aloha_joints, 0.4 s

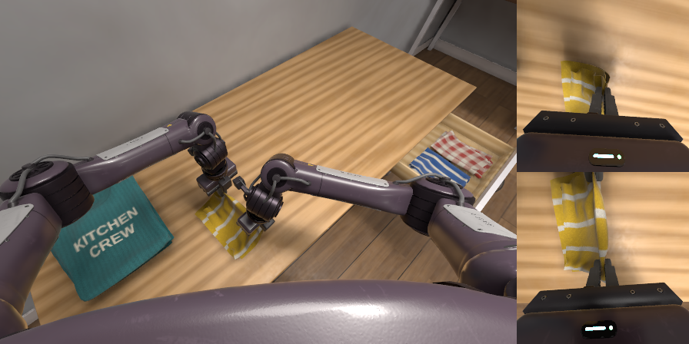R joints 44 26 -77 99 -73 -47 108, 384 -20 905, 16 11 -98, 63 -78 2, 8. L joints 61 19 -83 69 -76 -25 -6, 498 74 900, 1 -1 -100, 63 -78 1, 4. Torso joints 887. Base. Head -6 57. Camera 126 -6 1584, 54 -5 -84, -10 -100 0
[1.059, 0.324, -1.444, 1.196, -1.319, -0.429, -0.112, 0.04, 0.770, 0.450, -1.338, 1.724, -1.271, -0.816, 1.885, 0.07, 0.887, 0.000, 0.000, 0.000, -0.099, 0.999]

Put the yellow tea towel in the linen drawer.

[1.104, 0.494, -1.410, 1.503, -1.290, -0.422, 0.131, 0.00, 1.041, 0.432, -1.510, 1.844, -1.459, -0.744, 2.095, 0.05, 0.887, 0.000, 0.000, 0.000, -0.098, 0.998]
